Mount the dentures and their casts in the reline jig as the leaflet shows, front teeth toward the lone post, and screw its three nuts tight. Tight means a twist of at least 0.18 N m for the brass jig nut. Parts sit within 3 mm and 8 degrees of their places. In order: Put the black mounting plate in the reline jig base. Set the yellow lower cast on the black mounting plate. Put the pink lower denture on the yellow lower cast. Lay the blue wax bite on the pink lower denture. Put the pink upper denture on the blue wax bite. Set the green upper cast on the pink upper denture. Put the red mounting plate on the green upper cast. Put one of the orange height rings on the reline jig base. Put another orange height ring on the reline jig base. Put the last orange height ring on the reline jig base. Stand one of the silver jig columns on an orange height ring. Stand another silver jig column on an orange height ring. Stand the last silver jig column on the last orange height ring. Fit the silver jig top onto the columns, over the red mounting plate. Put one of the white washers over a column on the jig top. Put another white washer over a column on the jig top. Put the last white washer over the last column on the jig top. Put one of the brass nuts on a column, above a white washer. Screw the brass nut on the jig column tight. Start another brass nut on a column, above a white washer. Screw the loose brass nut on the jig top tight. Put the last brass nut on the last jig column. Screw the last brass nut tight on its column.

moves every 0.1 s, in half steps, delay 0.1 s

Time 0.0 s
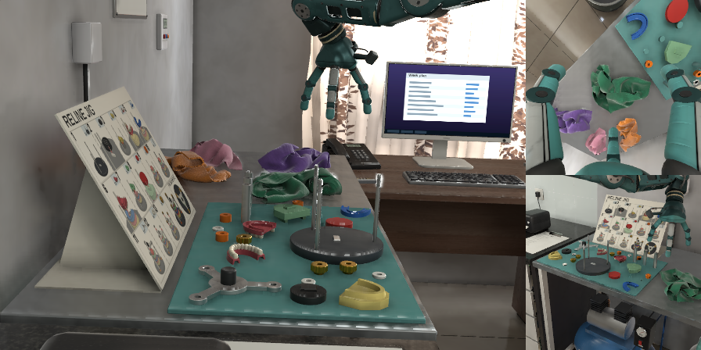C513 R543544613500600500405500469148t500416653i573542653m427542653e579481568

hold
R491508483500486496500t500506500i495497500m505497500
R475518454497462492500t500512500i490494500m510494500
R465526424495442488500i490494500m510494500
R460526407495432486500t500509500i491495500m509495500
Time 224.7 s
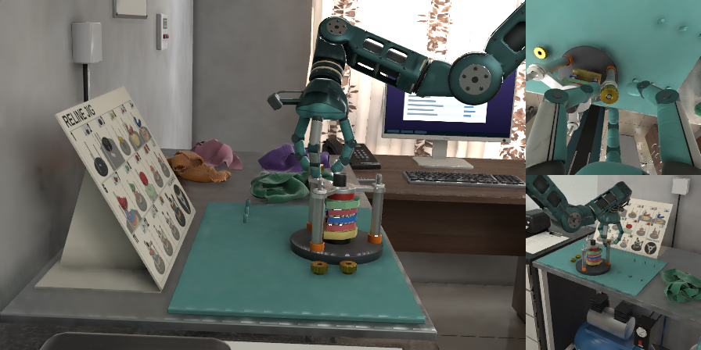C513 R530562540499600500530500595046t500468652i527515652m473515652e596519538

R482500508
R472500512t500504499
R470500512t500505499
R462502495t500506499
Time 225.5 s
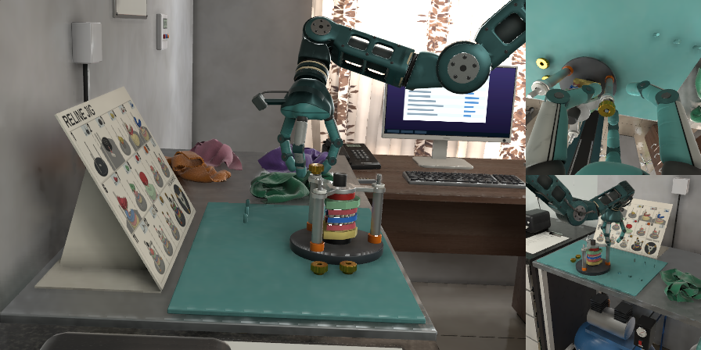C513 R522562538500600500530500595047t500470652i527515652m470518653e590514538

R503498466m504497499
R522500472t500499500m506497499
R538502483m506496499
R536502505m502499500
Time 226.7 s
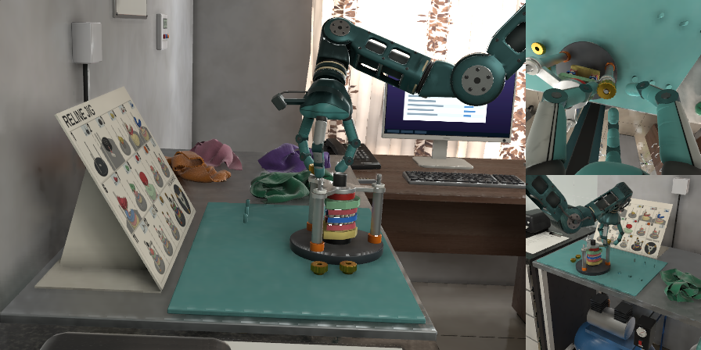C513 R530562541500600499530501595046t500466653i526515652m473516652e597519538

R470500512t500504500
R464498495t500505499
R466498474t500505499
R486500468t500501500
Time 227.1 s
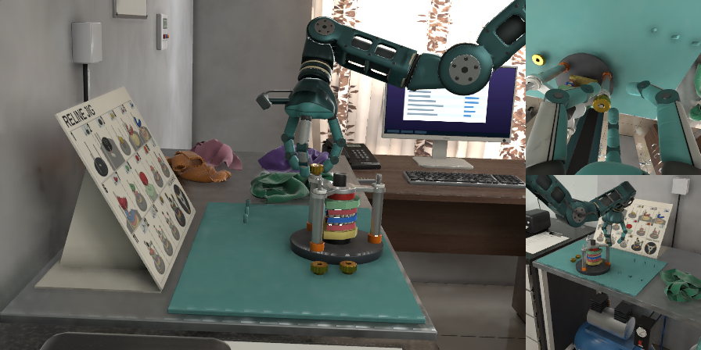C513 R523562541500600500530500595045t500469652i527516653m473516652e591515539

R506500470t500499500
R505500466
R503500466m505497499
R522502472m506496499
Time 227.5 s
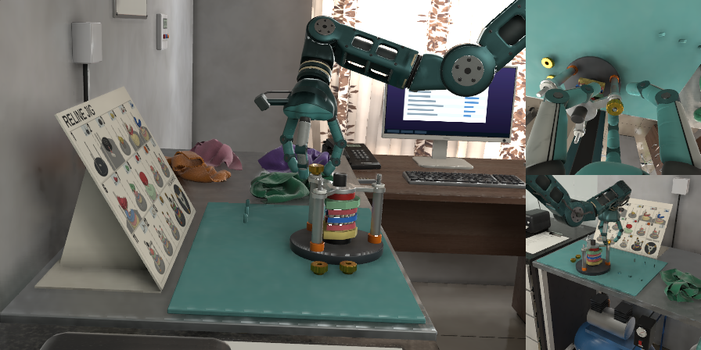C513 R523561535500600500530500595049t500469652i527516653m468518653e591515536

R540502483m507496499
R536502505m502499500
R522500520m499500500
R524502522
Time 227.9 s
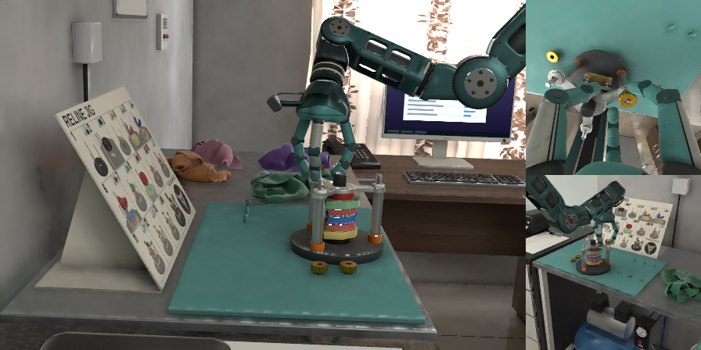C513 R529562533499600500530500595047t500469652i530517653m475515652e597520534

R526500522i496498499
R514500534i495497498
R497500542i494497498
R480500526i498499499
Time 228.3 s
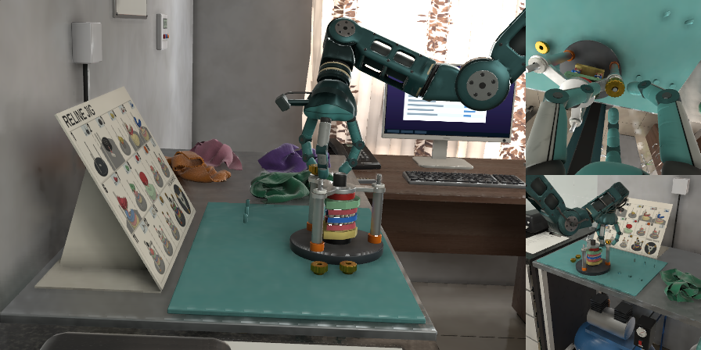C513 R532562539499600500530500595046t500469652i527516652m473516652e599521537

R472500510i500500501
R468500512i501501501
R474500510t500504499
R490500488t500505499
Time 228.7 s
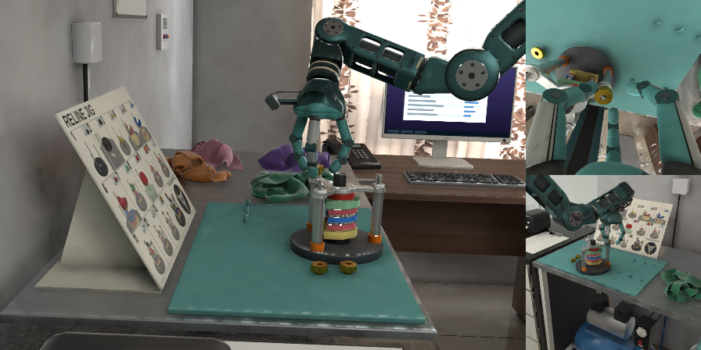C513 R527562542500600500530500595048t500465653i527515653m473516652e594517539

R506500468t500505499
R508500472
R504498488t500499500
hold
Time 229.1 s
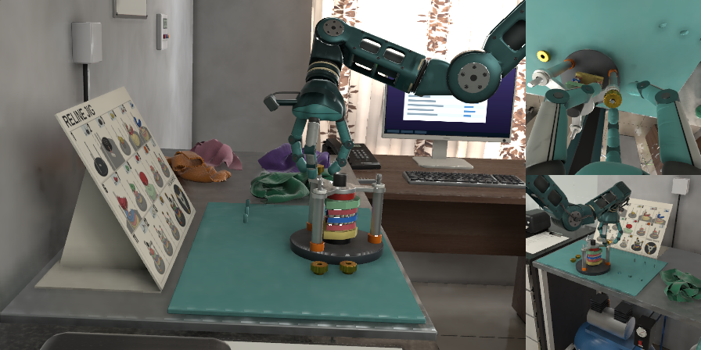C513 R527562537500600500530500595045t500470652i527516653m473516652e595518537

hold
R516502518
R530502532
R514500522
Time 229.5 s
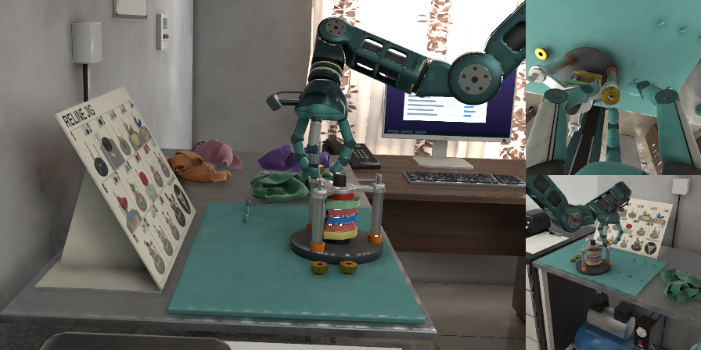C513 R529562540500600500530500595046t500468652i527516653m473516652e596518537

R488498508
R472500510t500505499
R468500514
R462500501t500506499
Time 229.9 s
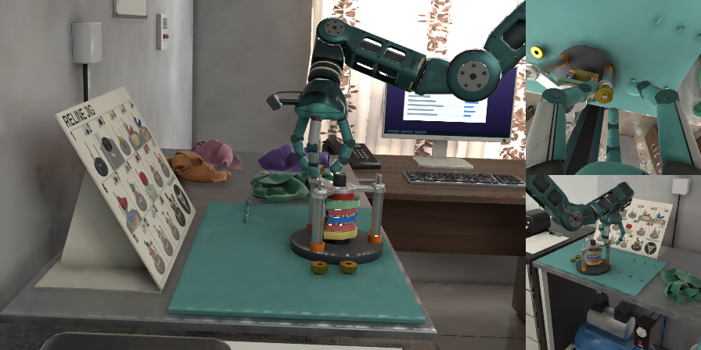C513 R528562542500600500530500595048t500465653i527516653m473516652e595517539

R462502479t500507499
R482500468t500503500
R504498470t500499500
R508498468
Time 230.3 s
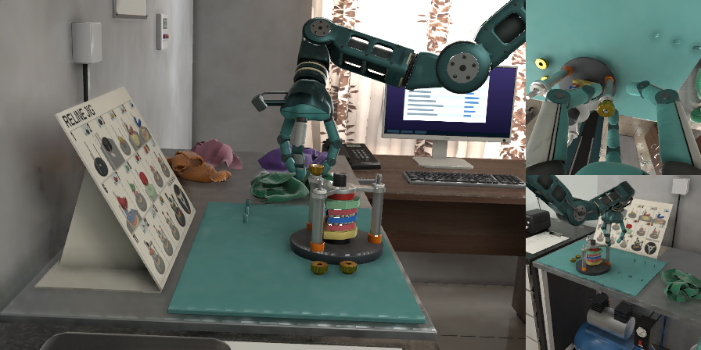C513 R522562539500600500530500595046t500471652i527516653m470517653e590514538

R503500466t500498500m504498499
R518500470m505497499
R536500479m506497499
R536500499m502499500
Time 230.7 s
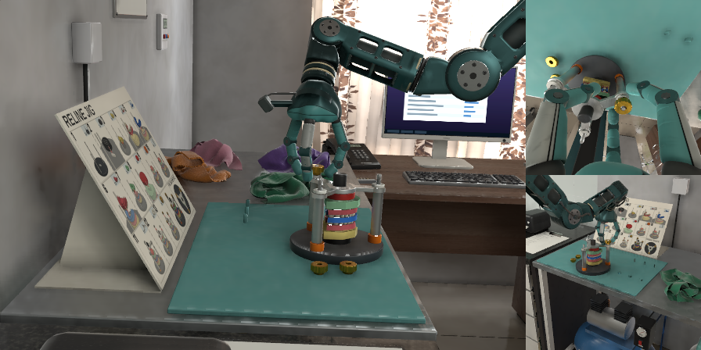C513 R526562532499600500530500595046t500469652i527516653m473516653e593517535

R524500518
R524502522i498499499m499501500
R528500520i496498498
R516500532i495497498
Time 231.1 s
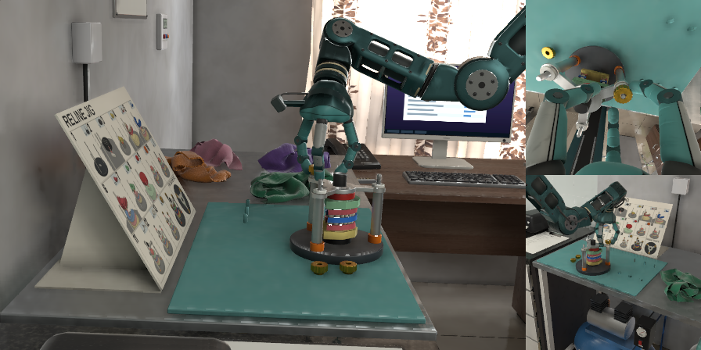C513 R531562535499600500530500595049t500469652i531518654m473515653e598520535

R499500542i494496498
R480500530i497498500
R472502512i500500501
R468500512
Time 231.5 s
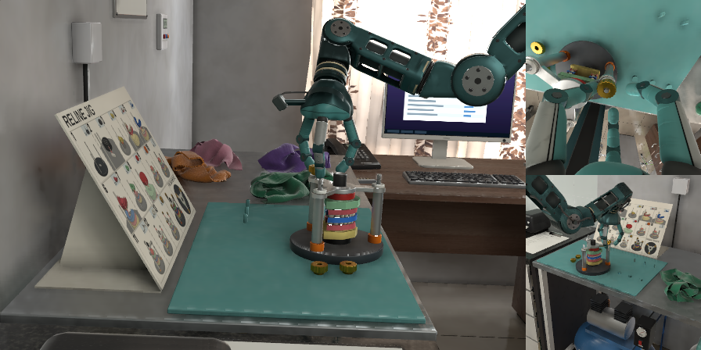C513 R530562541500600499530501595047t500466653i526515652m473516652e597519538

R470500514
R466500500t500505499
R466500478
R482498468
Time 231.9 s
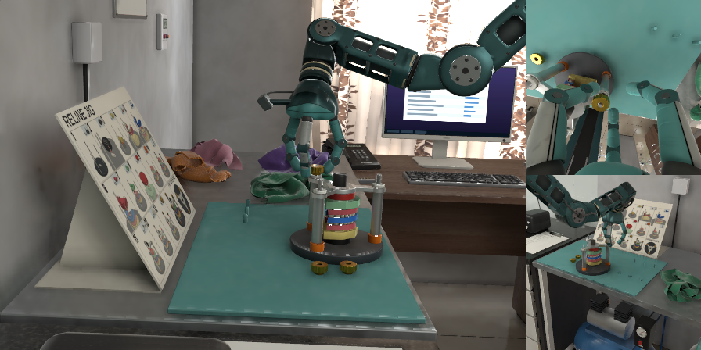C513 R523562541500600500530500595046t500469652i527515653m473516652e592515539

R504498470t500499500
R506500468
R502500470m504498499
R512498492m505497499
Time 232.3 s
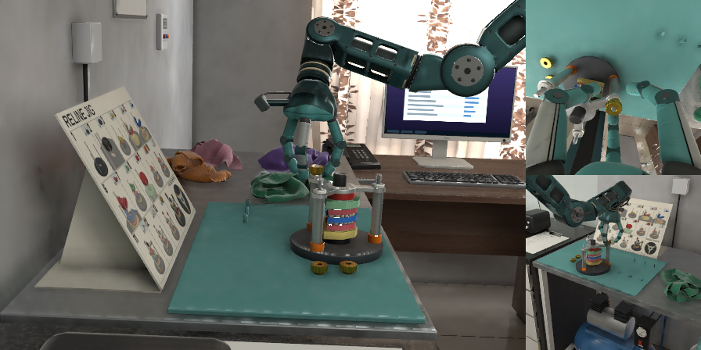C513 R523562536500600500530500595049t500469652i527515653m469518653e591515537

R526498518500496500500m507496498
R522500522500472500500m505497499
R510500510500450500500m501500500
R502498502500460500500
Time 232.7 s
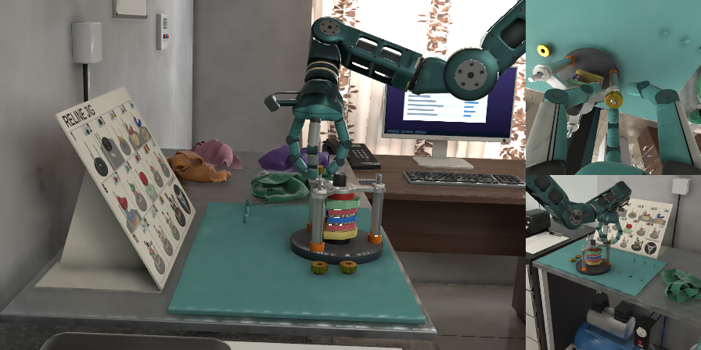C513 R527562537499600500517500599044t500468652i527515653m475515652e593517537

Rm498501500
hold
hold
hold
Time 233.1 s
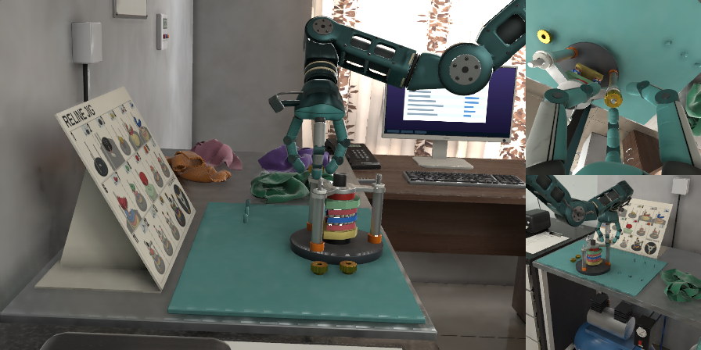C513 R527562537499600500504500600046t500468652i527515653m473515652e591514538

hold
hold
hold
R500500500
hold
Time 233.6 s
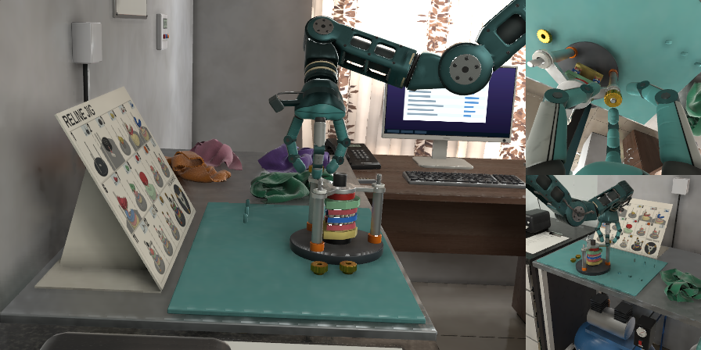C513 R527562537499600500504500600046t500469652i527515653m473516652e591514538

hold
R502500500t500505500i494497499m504498500
R504500500500502500500t500511500i490494499m509495500
Rt500512500i489494500m509495500
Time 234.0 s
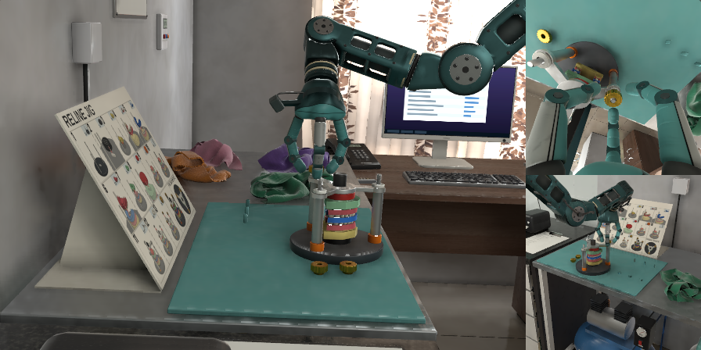C513 R527562537499600500505500600041t500471652i525514653m474515652e591514538

Rt500511500i491495500m510494500
R500500500t500505500i496498500m504498500
R500500500500506500500t500499499i501500499m504498500
R500502500500540500500t500505498i493496497m504497498
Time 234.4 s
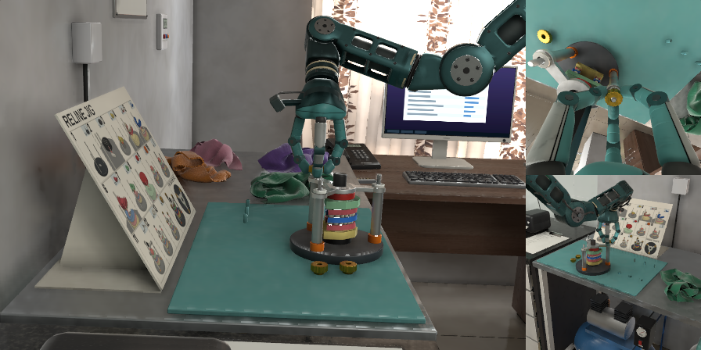C513 R527561537499600500506500600024t500480653i518510653m482510653e591515538

R500502500500576500500t500512495i485491492m512493493
R500500500500594500500t500514494i482490491m514492492
R502498502500596500500t500515493i481489490m516491491
R502498502500596500500t500516492i479488488m517490490
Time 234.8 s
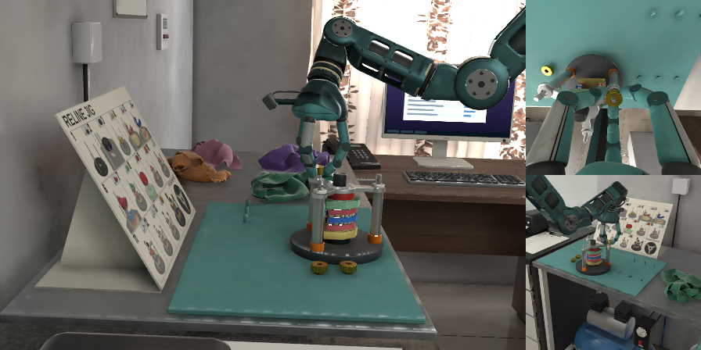C513 R527562537500600500558500582021t500481652i517510652m484509652e598520536

R502500502500596500500t500518491i478487487m519489488
R502498502500596502500i478487487
R502498502502590502500i478487487
R502498502502556500500i478487487
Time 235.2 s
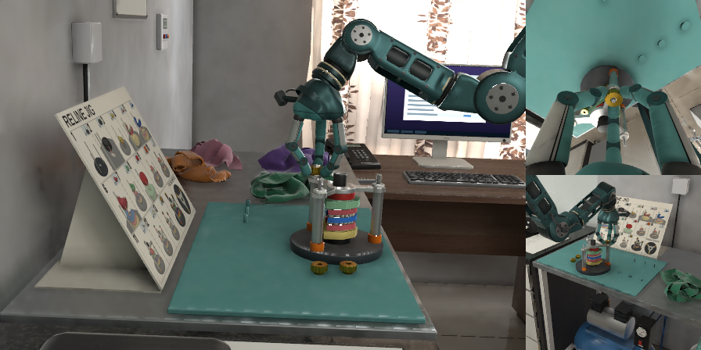C513 R527562537500600499597500525020t500481652i517510652m484509652e605526531

R502498502502522500500
hold
hold
Rt500513494i483490491m515492492
R502498502500500498500t500505498i494496497m505497497
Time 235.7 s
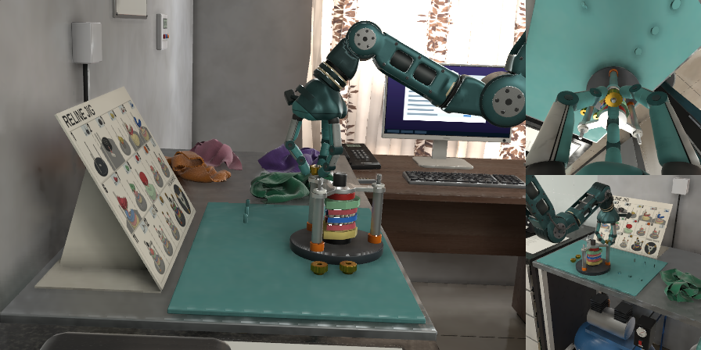C513 R527562537499600500600501507020t500482652i517510652m484509652e607527529

Rt500499500i501500500m499500500
Rt500499500
Rt500498500i501501500m499501500
R502500502500492500500t500498500i502501500m498501500
R502500502500458500500t500495500i505503500m496503500
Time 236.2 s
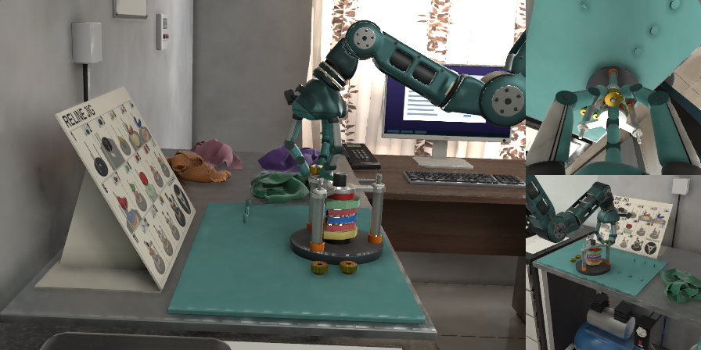C513 R527562537500600500600500507025t500479653i518510653m482510652e606526529

R502500502500422500500t500495500m495503500
R500500502500406500500t500496499i503502500m496502500
R500500500500402500500t500499500
R498500500500404500500
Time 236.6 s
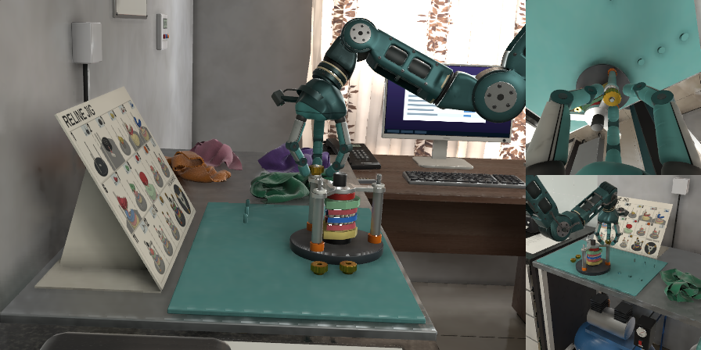C513 R528562538500600501585500552035t500474653i523513653m478513652e604525532

R498500500498404500500
R498500500498404500500
R500498500500410500500
R500498500500444500500
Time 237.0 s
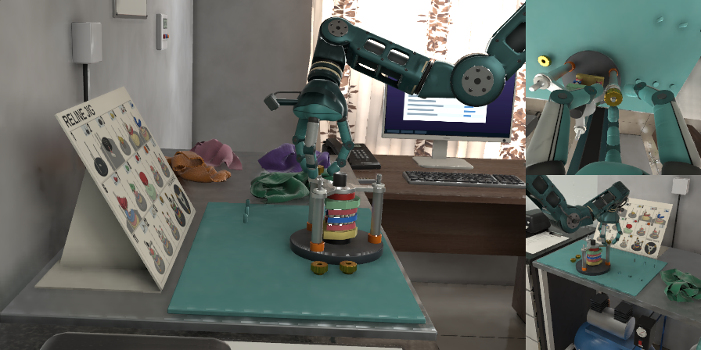C513 R528562538500600500529500596036t500474653i523513653m477513652e595518537

R498498500498480500500
R500500500
hold
hold
